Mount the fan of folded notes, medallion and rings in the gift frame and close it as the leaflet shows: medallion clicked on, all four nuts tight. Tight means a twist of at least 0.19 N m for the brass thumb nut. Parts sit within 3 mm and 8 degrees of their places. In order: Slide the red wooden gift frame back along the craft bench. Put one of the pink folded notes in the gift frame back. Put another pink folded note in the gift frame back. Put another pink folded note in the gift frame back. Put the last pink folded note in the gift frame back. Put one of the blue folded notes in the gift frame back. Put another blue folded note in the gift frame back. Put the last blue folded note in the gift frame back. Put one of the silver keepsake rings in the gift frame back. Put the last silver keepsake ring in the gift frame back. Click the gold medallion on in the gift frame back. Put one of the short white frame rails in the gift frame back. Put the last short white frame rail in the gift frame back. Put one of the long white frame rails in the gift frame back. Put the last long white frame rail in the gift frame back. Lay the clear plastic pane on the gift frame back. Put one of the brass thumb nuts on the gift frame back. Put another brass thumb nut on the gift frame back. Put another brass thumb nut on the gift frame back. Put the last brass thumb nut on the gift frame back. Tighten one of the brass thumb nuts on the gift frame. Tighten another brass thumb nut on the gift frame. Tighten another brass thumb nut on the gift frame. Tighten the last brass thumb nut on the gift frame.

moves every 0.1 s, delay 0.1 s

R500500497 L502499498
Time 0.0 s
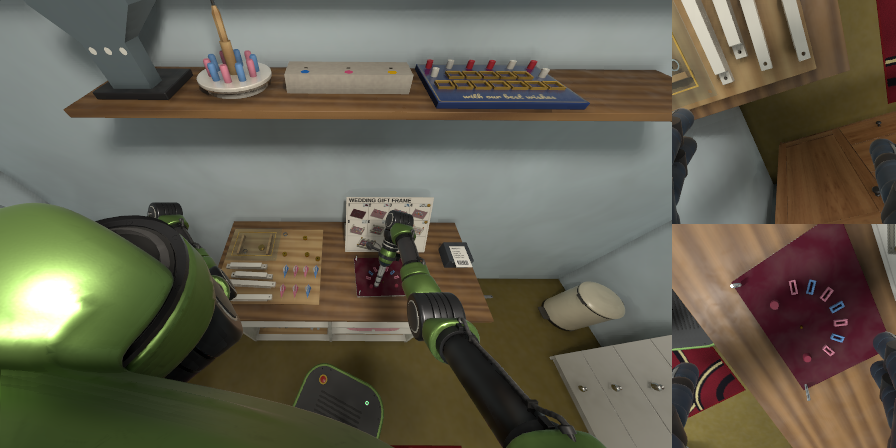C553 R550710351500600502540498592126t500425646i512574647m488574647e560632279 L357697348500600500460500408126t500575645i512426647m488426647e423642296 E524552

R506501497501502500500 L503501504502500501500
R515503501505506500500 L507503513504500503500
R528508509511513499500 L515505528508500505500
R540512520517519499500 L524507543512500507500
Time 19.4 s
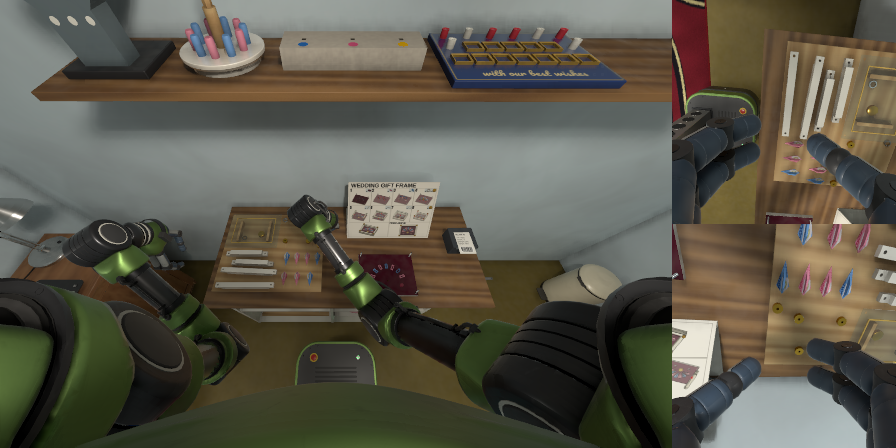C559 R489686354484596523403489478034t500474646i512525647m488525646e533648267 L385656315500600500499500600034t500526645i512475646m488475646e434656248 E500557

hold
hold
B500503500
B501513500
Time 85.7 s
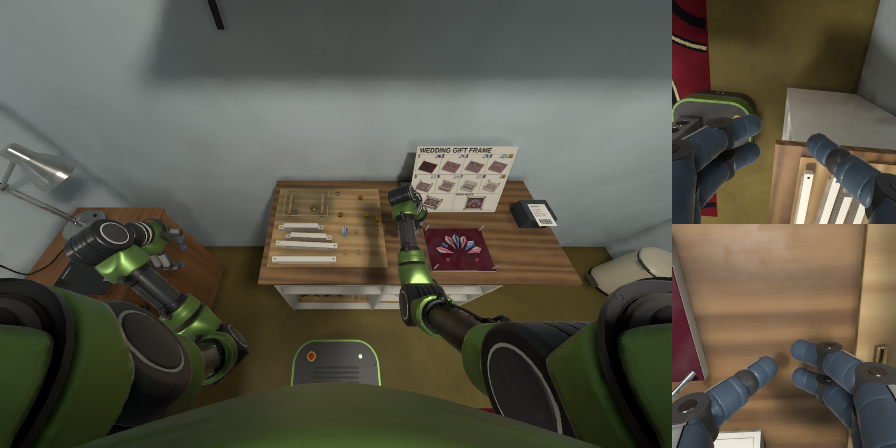C559 R569703366501600500400501499010t500486645i512514647m488513646e555648276 L385656315500600500499500600034t500526645i512475646m488475646e434656248 E500557

R420500506
R420500506
R420500506500501501500
R423500506
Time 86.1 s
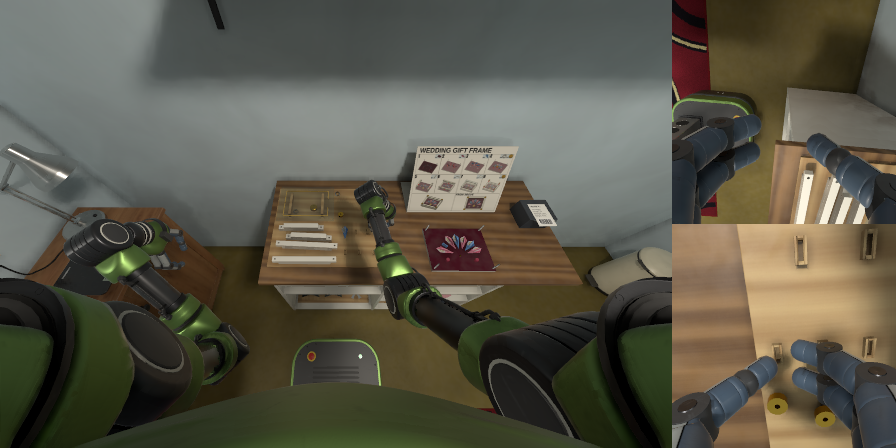C559 R540703369501600500400501499010t500486645i512514647m488513646e544644282 L385656315500600500499500600034t500526645i512475646m488475646e434656248 E500557

R428499504
R442502503
R460506501
R478508499
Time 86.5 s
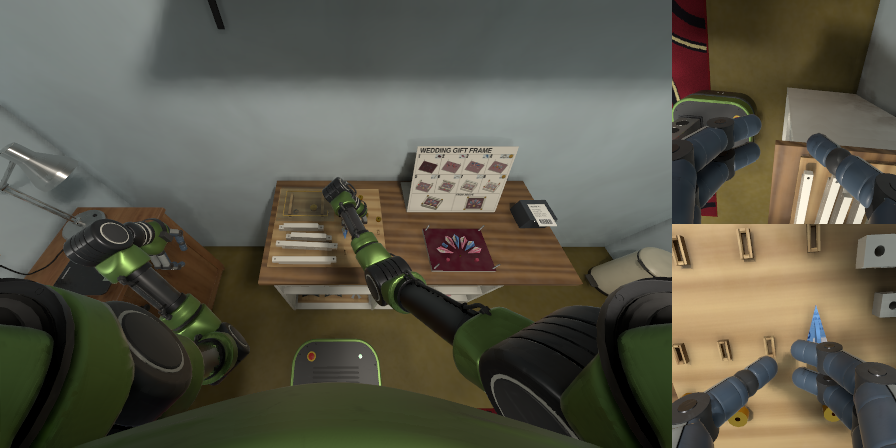C559 R517704371501600499400501500010t500486645i512514647m488513646e534637289 L385656315500600500499500600034t500526645i512475646m488475646e434656248 E500557

hold
hold
R501500498
hold
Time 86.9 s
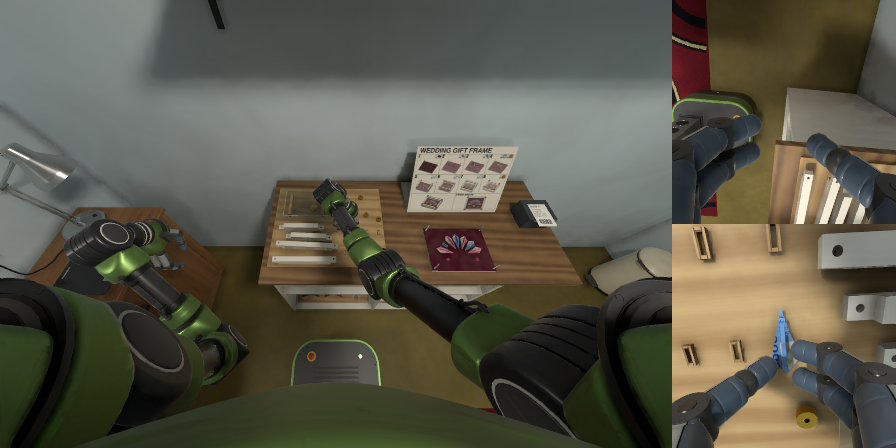C559 R512706371500600499400500500010t500486645i512514647m488513646e532636290 L385656315500600500499500600034t500526645i512475646m488475646e434656248 E500557

hold
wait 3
R503499498
hold
R503500498
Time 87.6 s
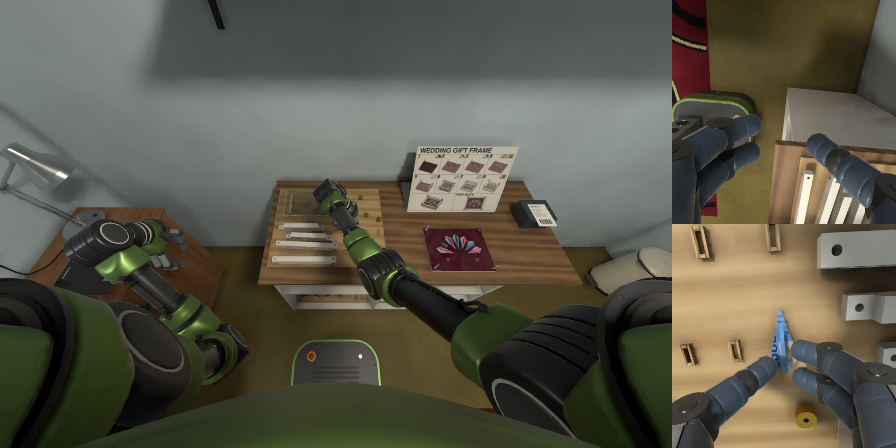C559 R512706371500600499400500500010t500486645i512514647m488513646e532636290 L385656315500600500499500600034t500526645i512475646m488475646e434656248 E500557

hold
hold
hold
R501508498501500500500
R501517498
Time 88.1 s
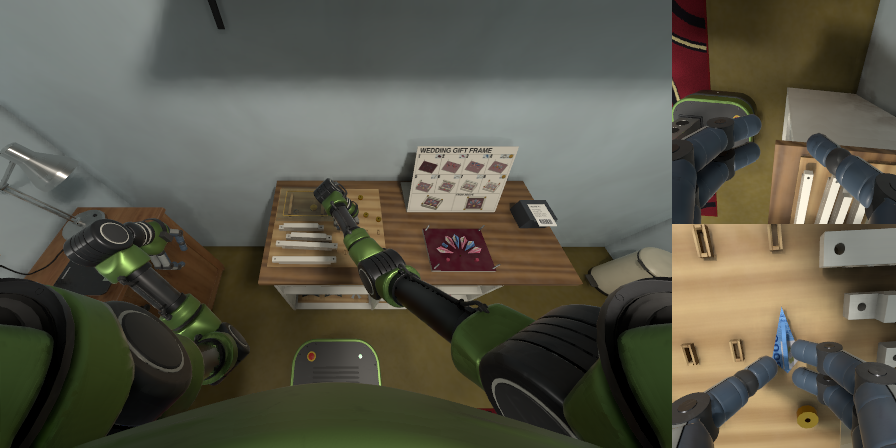C559 R513706371500600500400500500010t500486645i512514647m488513646e532636290 L385656315500600500499500600034t500526645i512475646m488475646e434656248 E500557

R501521498
R502518497
R502510497
hold
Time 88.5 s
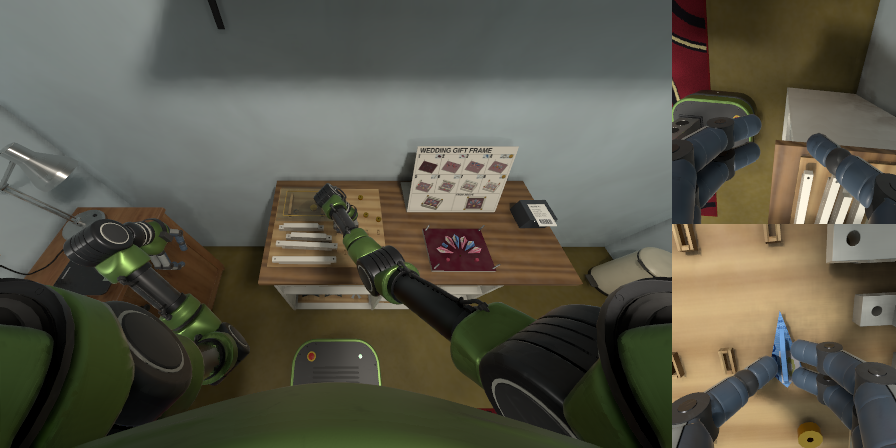C559 R513713371500600500400500500010t500486645i512514647m488513646e531634292 L385656315500600500499500600034t500526645i512475646m488475646e434656248 E500557

hold
hold
Rt500504500i500495499m500496500
Ri500494499
Rt500504500i500495500m500495500
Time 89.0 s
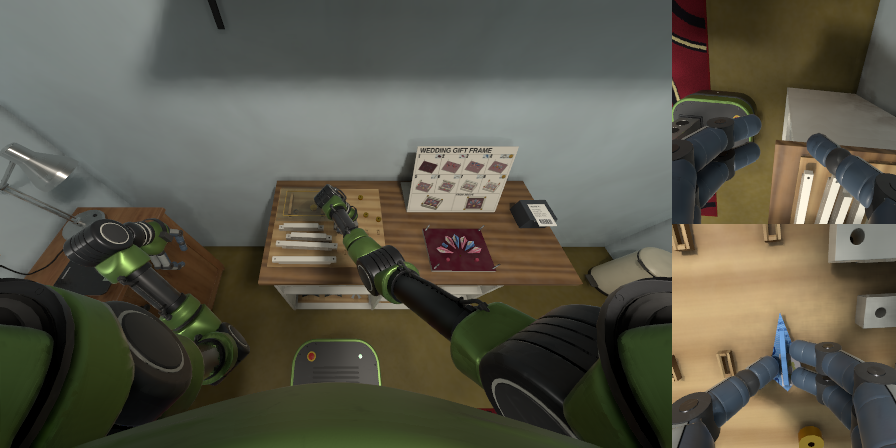C559 R513713371500600500400500500004t500489645i512510646m488511647e531634292 L385656315500600500499500600034t500526645i512475646m488475646e434656248 E500557

Rt500504500i500496500m500495500
Rt500499500i500495500m500495500
Rt500503499i500498499m500498499
R502497497t500506497i500497498m500497498
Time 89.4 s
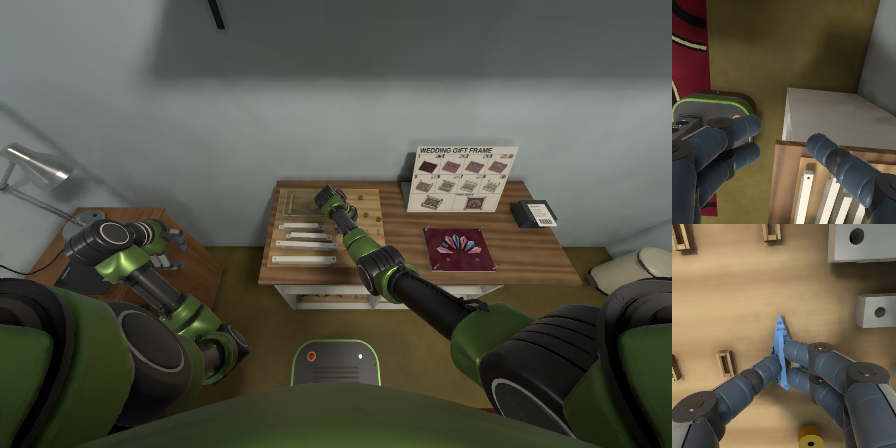C559 R512713372500600500400500500001t500489646i512508647m488508647e531634292 L385656315500600500499500600034t500526645i512475646m488475646e434656248 E500557

R502488497t500510495i500495497m500496497
R504477497t500509496m500495497
R512472496500499500500i500494498m500494498
R525474494500496500500
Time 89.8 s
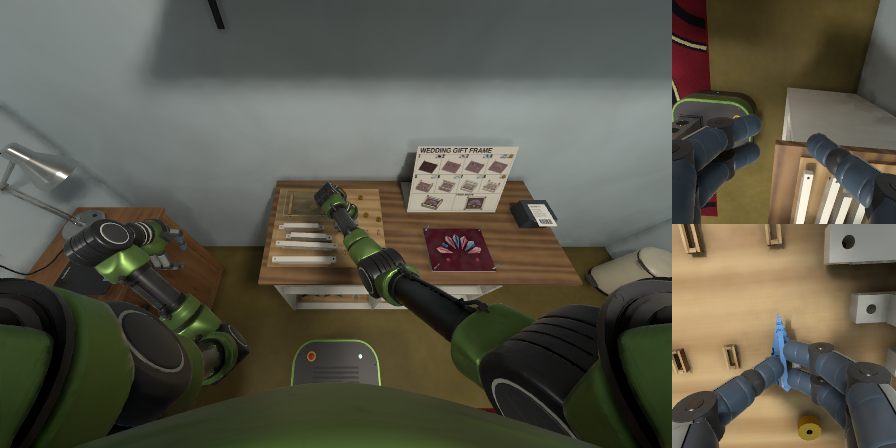C559 R514707371500600500400500500000t500492645i512508646m488508646e533636290 L385656315500600500499500600034t500526645i512475646m488475646e434655248 E500557

R546484491500492500500i500494497
R564492489500488500500i500493497m500493497
R577498487500484500500
R581500485500481500500
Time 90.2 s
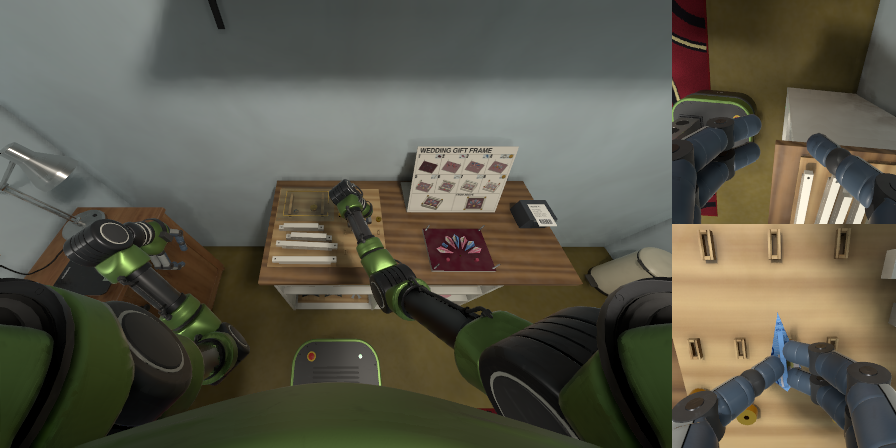C559 R532703369499600500401499487000t500491645i512508646m488508646e543645280 L385656315500600500499500600034t500526645i512475646m488475646e434656248 E500557

R583501484501479499500
R583500485501478499500
R583500485501477499500
R583500485500476499500
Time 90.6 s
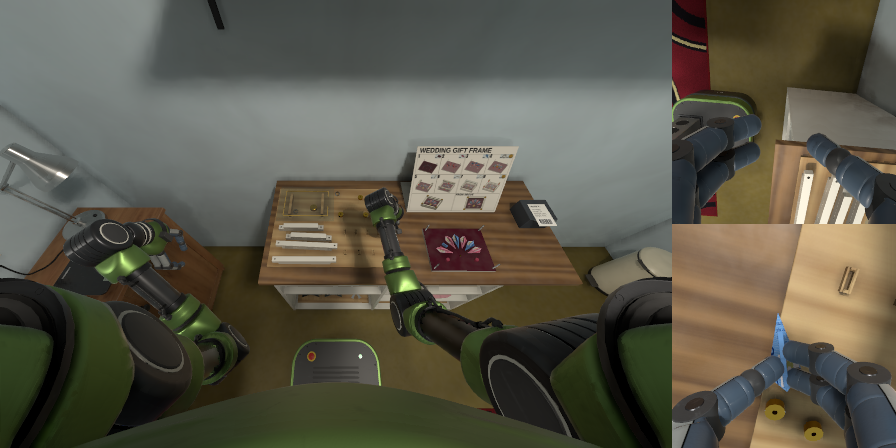C559 R561703364499600500408499462000t500491645i512508646m488508646e555652268 L385656315500600500499500600034t500526645i512475646m488475646e434656248 E500557

R583501484500477499500
R583501485501478500500
R583501485501479500500
R582500485501481499500
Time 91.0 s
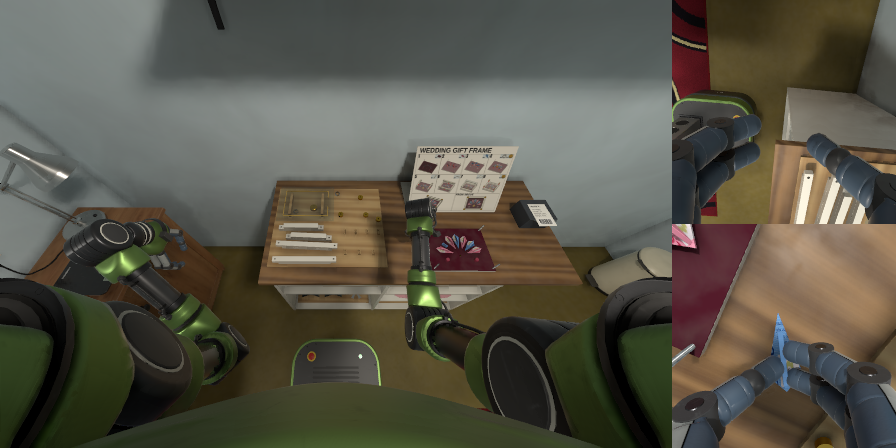C559 R590703360499600500422499438000t500491645i512508646m488508646e562654260 L385656315500600500499500600034t500526645i512475646m488475646e434656249 E500557

R579500485501484499500
R572501486501488499500
R555505489500492499500
R537509492
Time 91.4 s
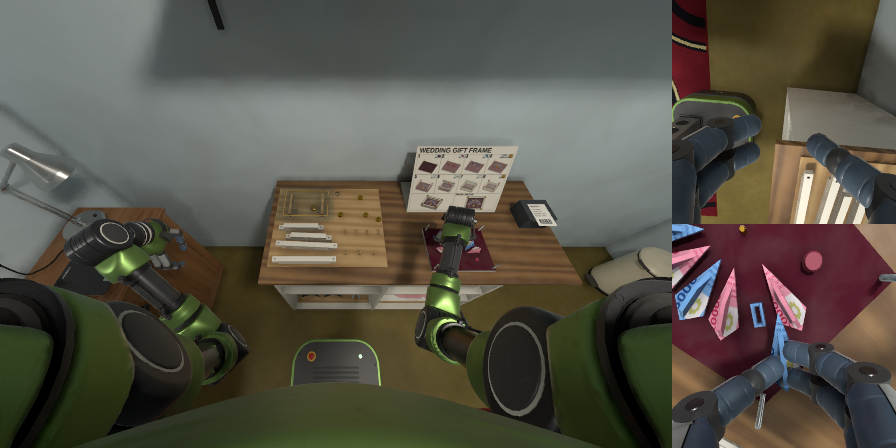C559 R615704356499600500433499426000t500491645i512508646m488508646e568654260 L385656316500600500499500600034t500526645i512475646m488475646e433656249 E500557

R519508496
hold
hold
hold
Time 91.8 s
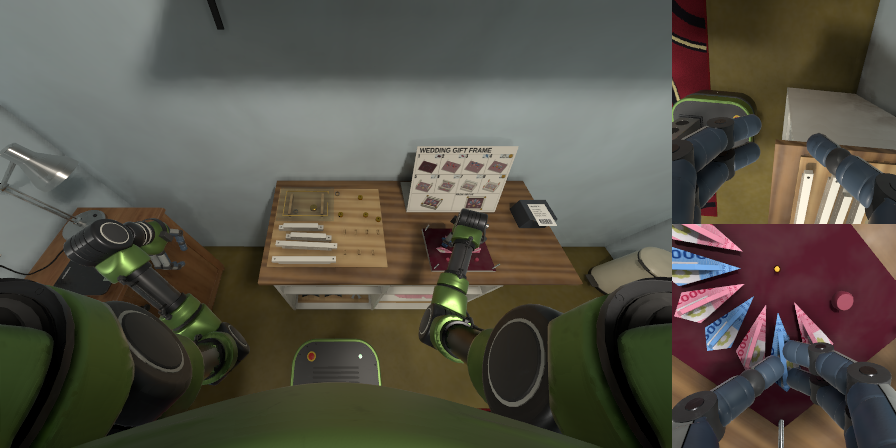C559 R620705355500600500434500425000t500491645i512508646m488508646e570653261 L385656315500600500499500600034t500526645i512475646m488475646e434656248 E500557

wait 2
R499501498
hold
R499500498
hold
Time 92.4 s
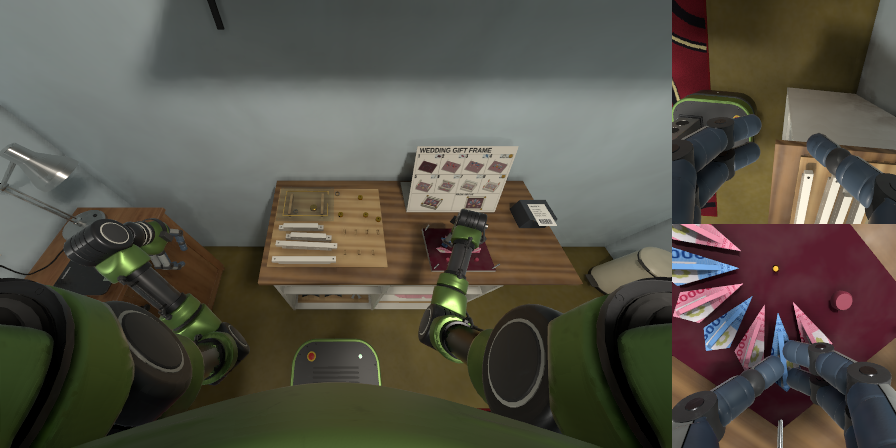C559 R619705355500600500434500425000t500491645i512508646m488508646e570654260 L385656315500600500499500600034t500526645i512475646m488475646e433656248 E500557

hold
Rt500507498
R500501498
R500505498501501500500
R501512498
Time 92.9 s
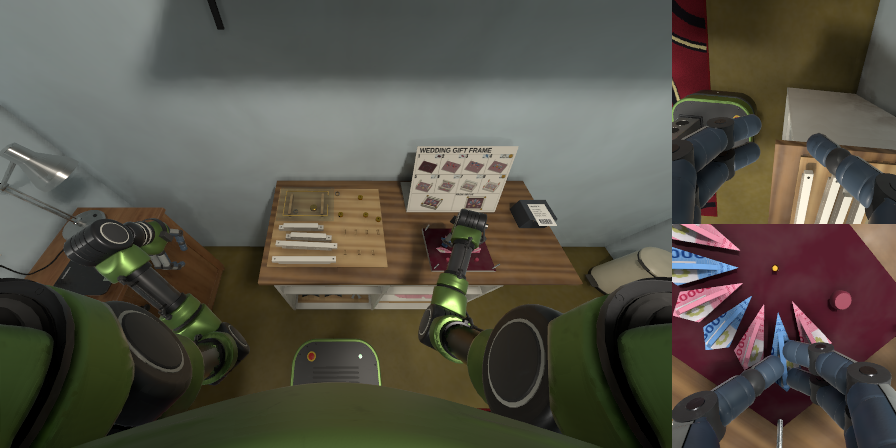C559 R619705355500600500434500425000t500491645i512508646m488508646e570654260 L385656315500600500499500600034t500526645i512475646m488475646e433656248 E500557

R501517498
R501518498
R500514498
hold
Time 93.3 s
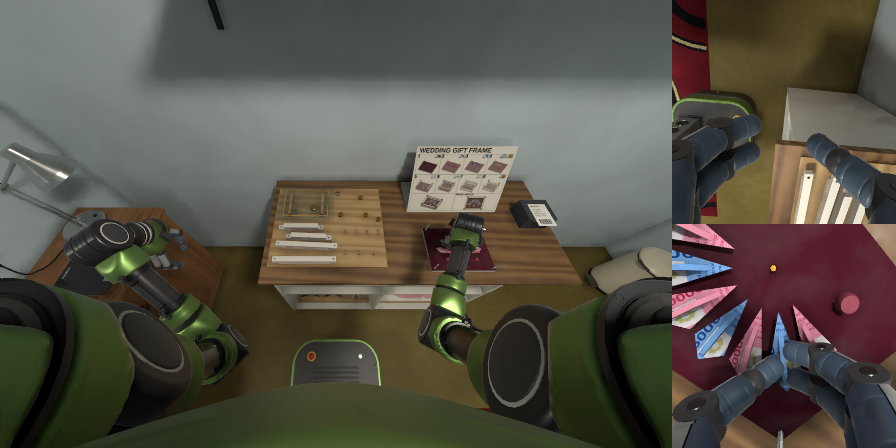C559 R619710355500600500433500426000t500491645i512508646m488508646e570654260 L385656316500600500499500600034t500526645i512475646m488475646e434656249 E500557

hold
R500501498
hold
hold
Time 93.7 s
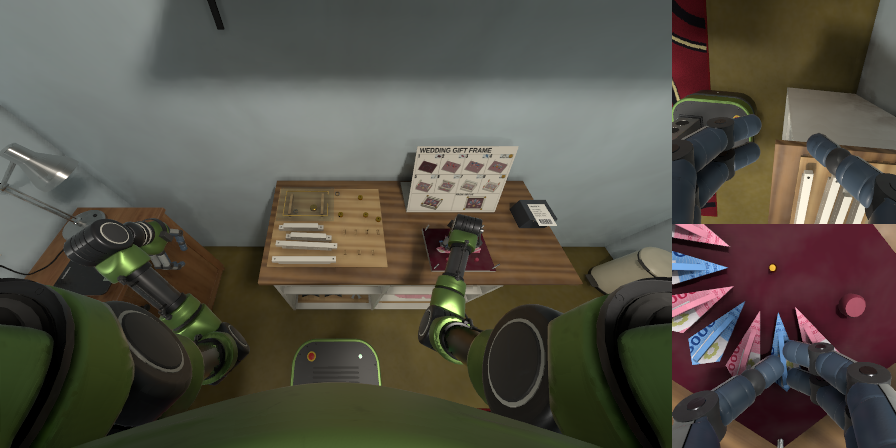C559 R619712355500600501433500426000t500491645i512508646m488508646e570654260 L385656315500600500499500600034t500526645i512475646m488475646e434656249 E500557

Rt500503499i500497499m500497499
Rt500499500i500499500m500499500
Rt500498500i500502500m500502500
Rt500497500i500503500m500503500
Rt500497500i500504500m500504500
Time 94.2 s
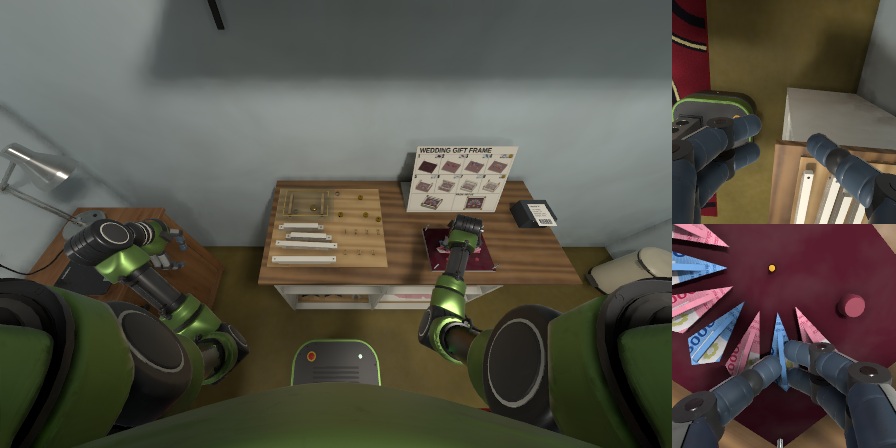C559 R619712354500600501433500426003t500489645i512510646m488510647e570654260 L385656316500600500499500600034t500526645i512475646m488475646e434656249 E500557

Rm500503500
Rt500498500i500502500
hold
Ri500502500
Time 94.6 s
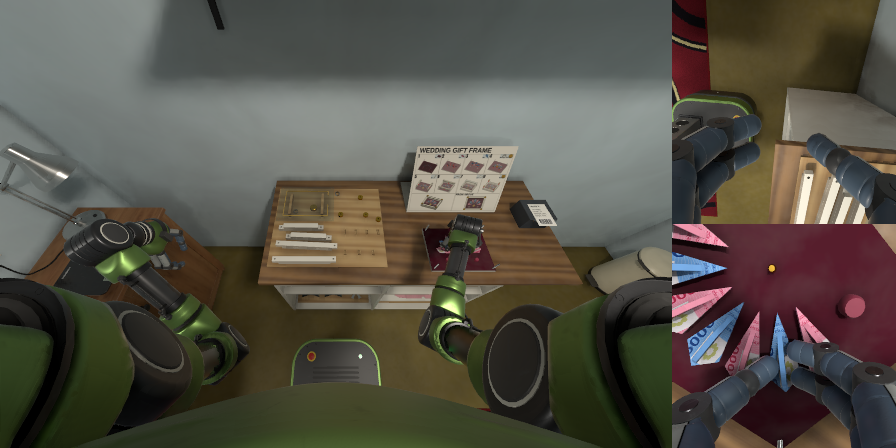C559 R619712354500600501433500426008t500487645i512511646m488512647e570654260 L385656316500600500499500600034t500526645i512475646m488475646e433656249 E500557

hold
R500495499
R500486499i500502501
R500474499
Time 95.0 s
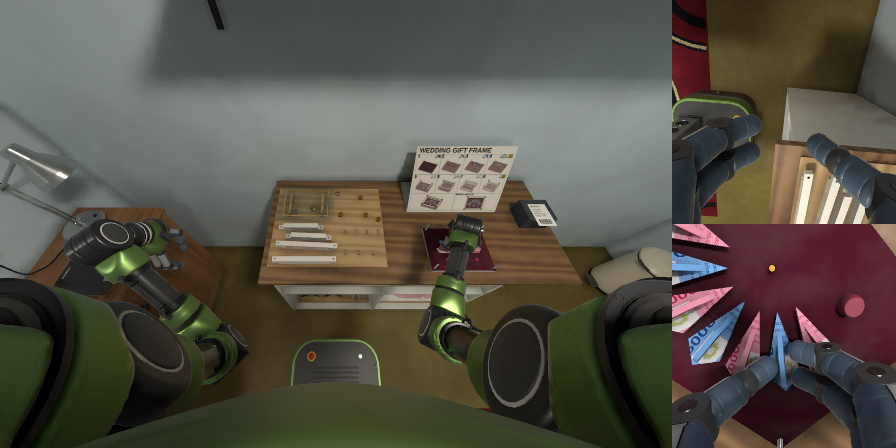C559 R619710354500600501433500426009t500486645i512512646m488512647e569654260 L385656315500600500499500600034t500526645i512475646m488475646e433656248 E500557

R500462498
R501458498
R501462499
R500473499
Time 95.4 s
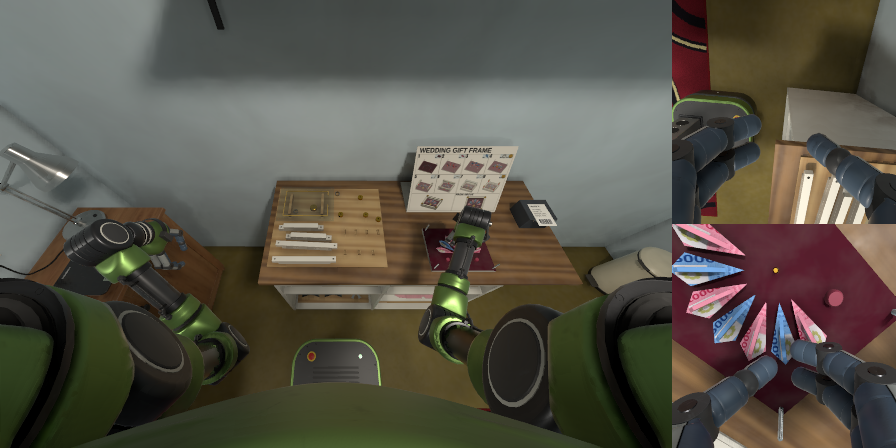C559 R620697354500600501433501426009t500486645i512513647m488513647e570654261 L385656316500600500499500600034t500526645i512475646m488475646e434656249 E500557

R500486499
hold
hold
hold
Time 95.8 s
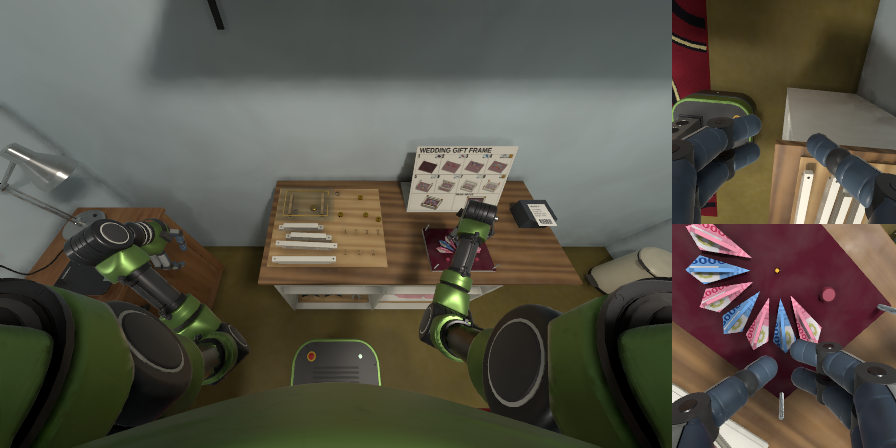C559 R619693355500600501433500426009t500486645i512513647m488513647e570653261 L385656315500600500499500600034t500526645i512475646m488475646e433656248 E500557

B500501500
B502507500
B506519500
B510532500
B514543500
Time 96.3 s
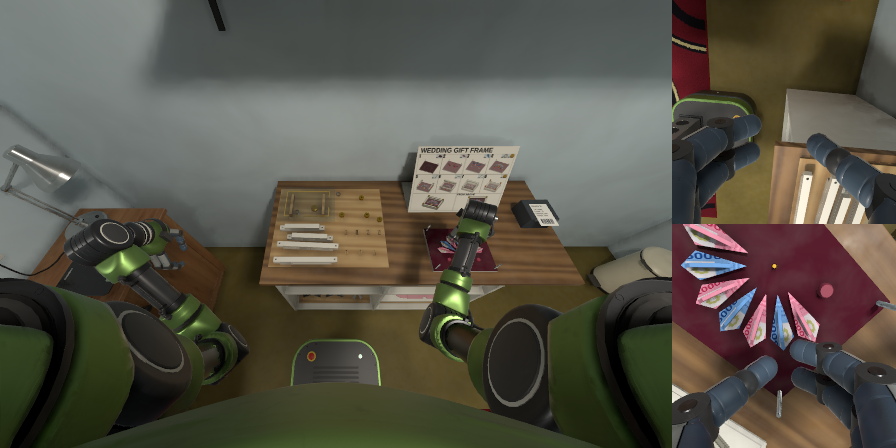C559 R618694355499600501433500426009t500486645i512513647m488513647e565653263 L384655316499600501499499600034t500526645i512475646m488475646e428656250 E500557

B517552500
B518557500
B518558500
R502501497500501500500 B517556500
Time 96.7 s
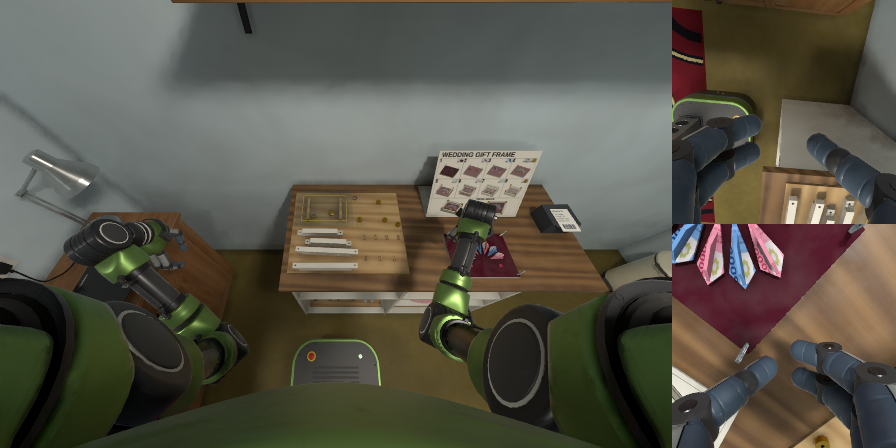C559 R619693355500600500433500426009t500486645i512513647m488513647e568653262 L385657315500600500499500600034t500526645i512475646m488475646e431655249 E500557

B516550500
B513542500
B510531500
B505518500
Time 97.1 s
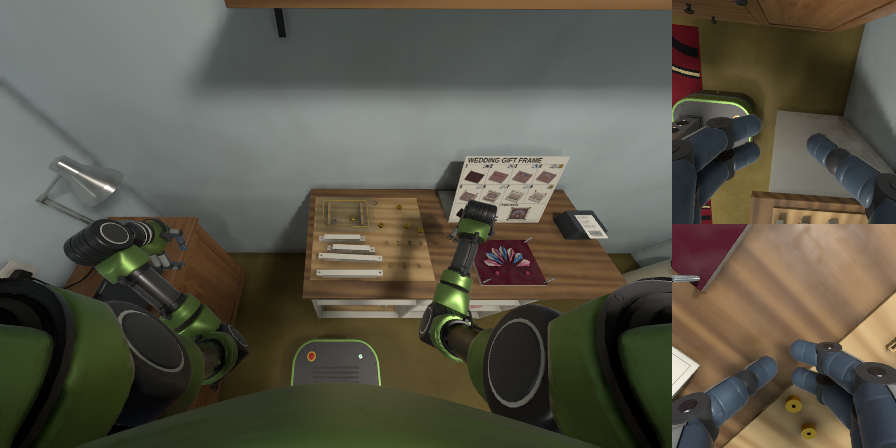C559 R620693354500600500432501426009t500486645i512513647m488513647e570653262 L386657315500600500499500600034t500526645i512475646m488475646e434655249 E500557

hold
hold
hold
hold
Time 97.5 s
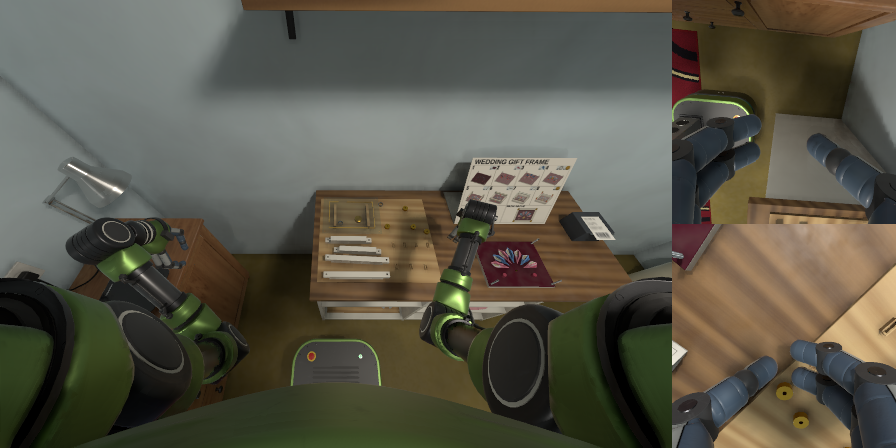C558 R620693356500600500432500426009t500486645i512513647m488513647e570653264 L385656317500600500499500600034t500526645i512475646m488475646e433655251 E500557

hold
hold
hold
hold
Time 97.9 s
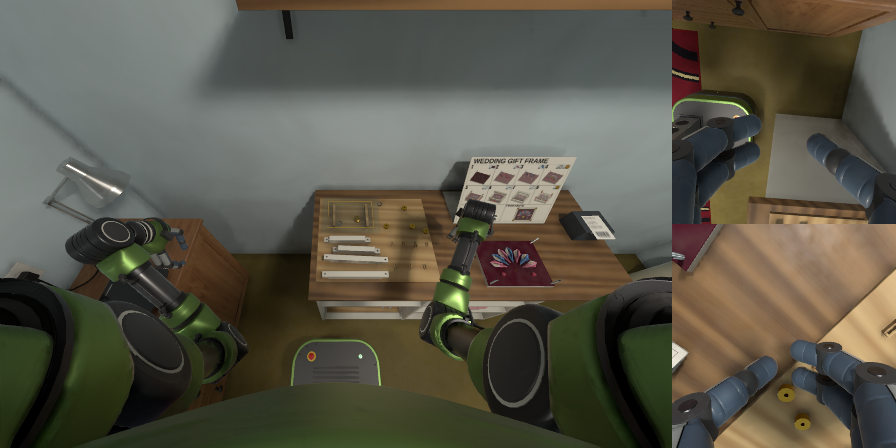C559 R620693356500600500432500426009t500486645i512513647m488513647e571653263 L385656317500600500499500600034t500526645i512475646m488475646e434655250 E500557

hold
hold
hold
hold
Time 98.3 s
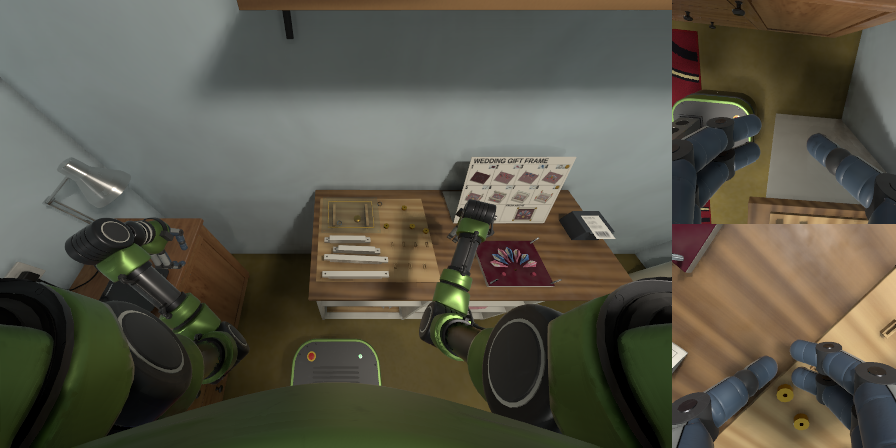C559 R619694355500600500432500426009t500486645i512513647m488513647e570653263 L385656316500600500499500600034t500526645i512475646m488475646e433655250 E500557

hold
R499504498e503501510 L500504498e497502506
R500511498e503508510 L500512498e497510506
R500521498e503516509 L500521499e498518506
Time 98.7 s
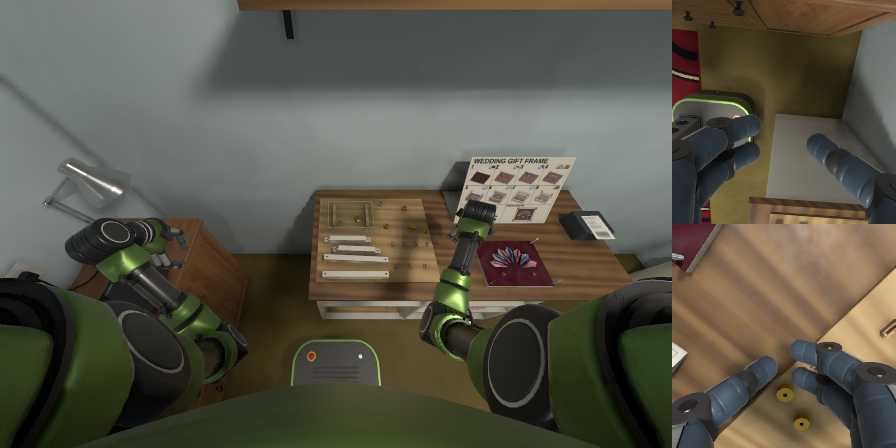C559 R619693355500600500432500426009t500486645i512513647m488513647e570654263 L385656316500600500499500600034t500526645i512475646m488475646e433656250 E500557

R500528499e503521509 L500529499e499523504
R500531499e503522509 L500531499e500525504
R500529499e503522509 L500529498e499525504
R500523499e503522510 L500523498e496524507
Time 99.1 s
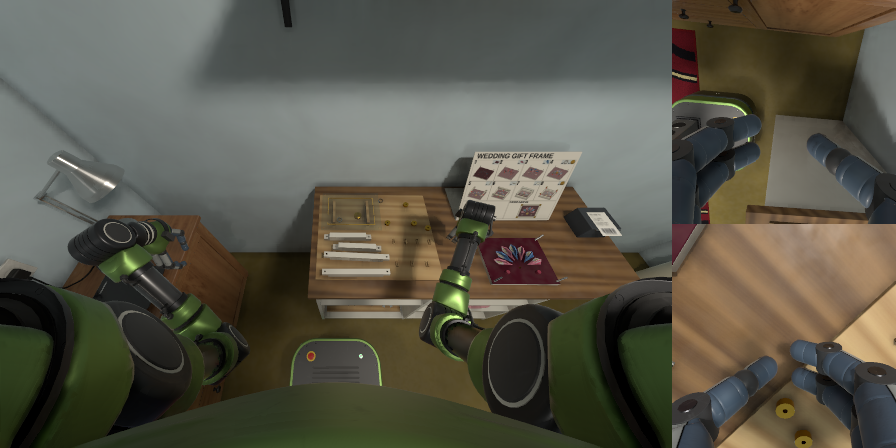C559 R619695356500600500432500426009t500486645i512513647m488513647e570654263 L385658317500600500499500600034t500526645i512475646m488475646e434657249 E500557

R500514498e503518510 L499515498e494519509
R500506499 L499507499
hold
hold
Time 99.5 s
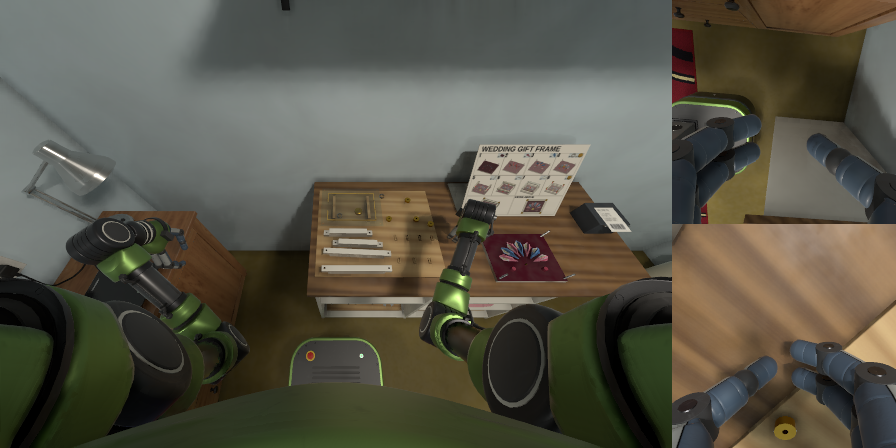C559 R619693356500600500432500426009t500486645i512513647m488513647e570653263 L385656317500600500499500600034t500526645i512475646m488475646e433655250 E500557

hold
R500490498
R500479498
R500471499
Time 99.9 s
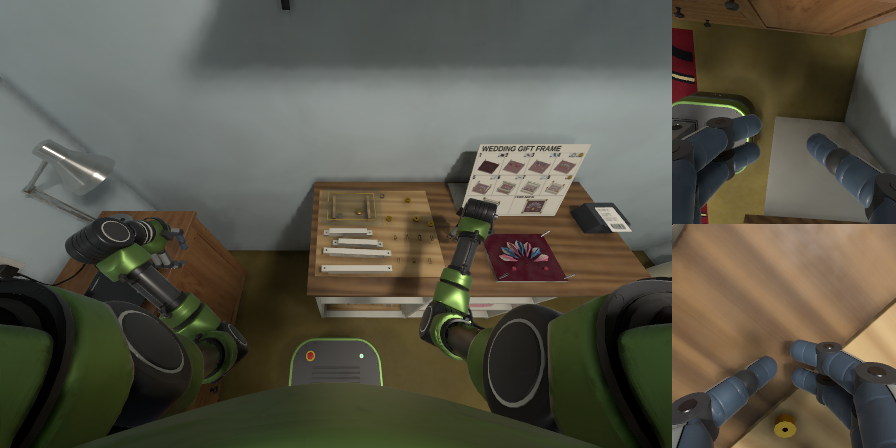C559 R619690356500600501432500426009t500486645i512513647m488513647e570653264 L385656317500600500499500600034t500526645i512475646m488475646e433655250 E500557

R500472499
R500481498
hold
hold
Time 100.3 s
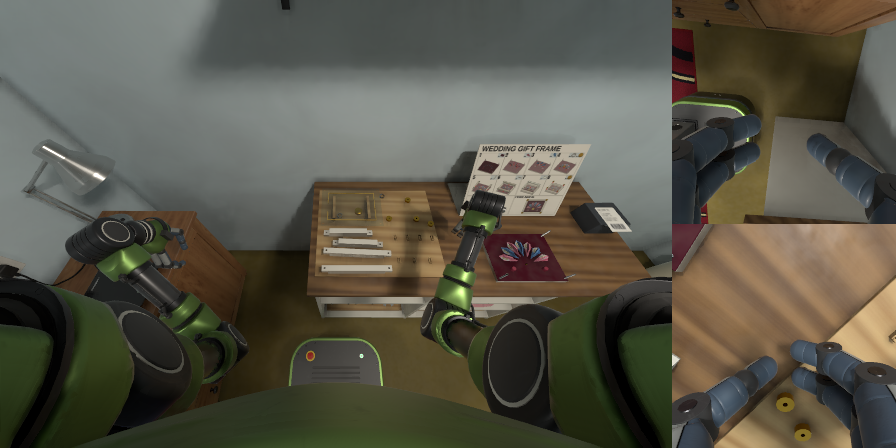C559 R619683356500600501432500426009t500486645i512513647m488513647e571652265 L385656317500600500499500600034t500526645i512475646m488475646e433655250 E500557

R500500499
hold
Rt500499500m500501500
Rt500491503i500508503m500509503
Rt500473506i500528506m500528506
Rt500456503i500544503m500544503
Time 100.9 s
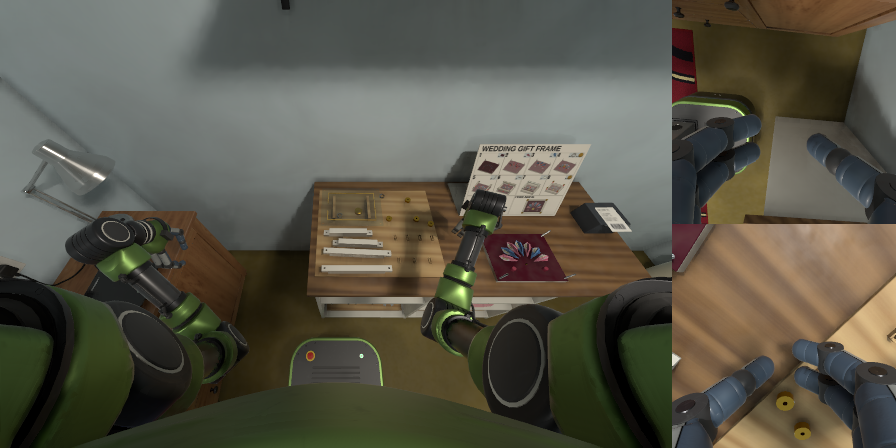C559 R619682356500600500432500426030t500476649i512523650m488523650e571652265 L385656317500600500499500600034t500526645i512475646m488475646e433655250 E500557

Rt500450497i500545498m500545498
Ri500536494m500535494
Rt500481495m500521495
hold
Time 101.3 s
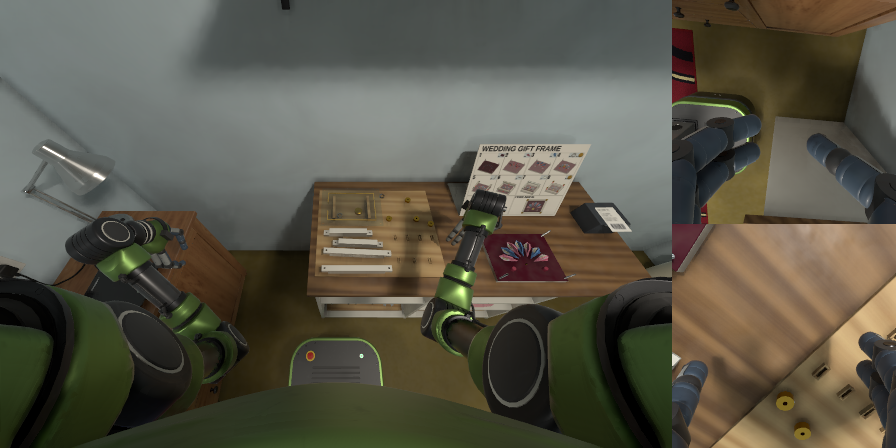C559 R619682356500600500432500426126t500427646i512571648m488570648e571652265 L385656317500600500499500600034t500526645i512475646m488475646e433655250 E500557

hold
R492500506500511500500t500504500i500497500m500497500
R484500513500523500500t500512500i500488500m500488500
R475500521500538500500t500512500
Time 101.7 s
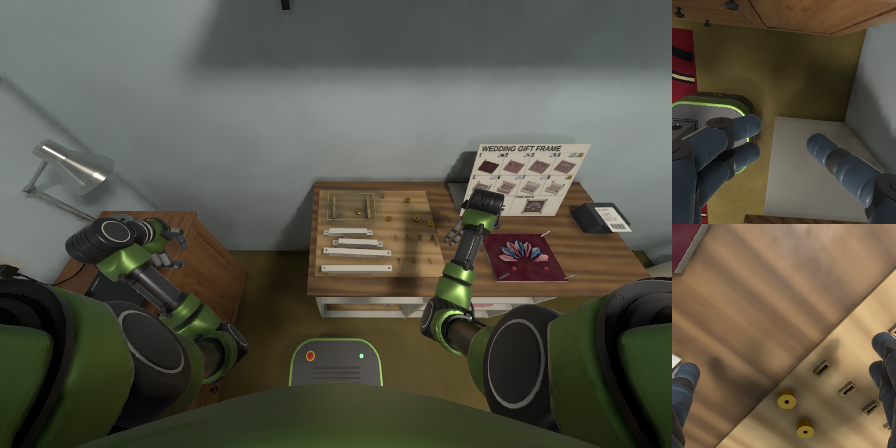C559 R617682358500600500425500434120t500431646i512568647m488568647e571652268 L385656317500600500499500600034t500526645i512475646m488475646e433655250 E500557

R471501524500549500500t500511499i500490499m500490499
R470500526502556499500t500511499i500490499m500490499
R471500525504559499500t500512500i500489500m500489500
R472499523509559500500t500513500i500488500m500488500
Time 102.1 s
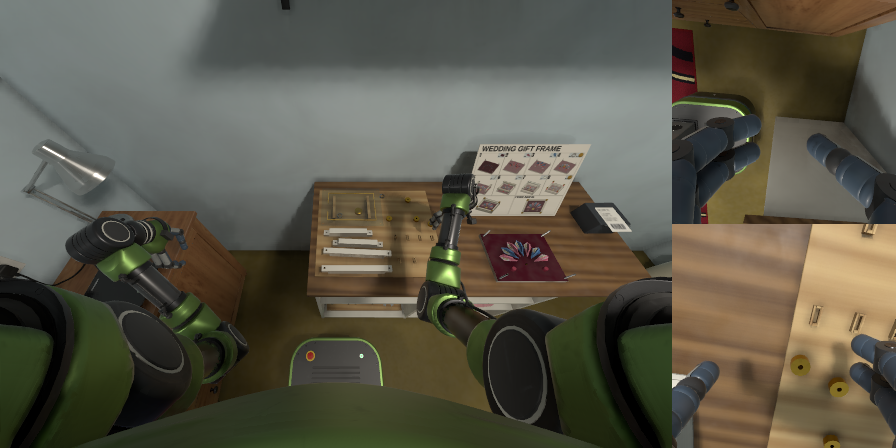C559 R607683366500600502400500491091t500446645i512554647m488554647e569647279 L385656317500600500499500600034t500526645i512475646m488475646e433655250 E500557

R473499521513558501500t500513495i500488497m500488497
R475500519519556503500t500512491i500488493m500488493
R477500518524554506500t500513485i500487486m500487486
R478501515529552510500t500512489i500488487m500488487
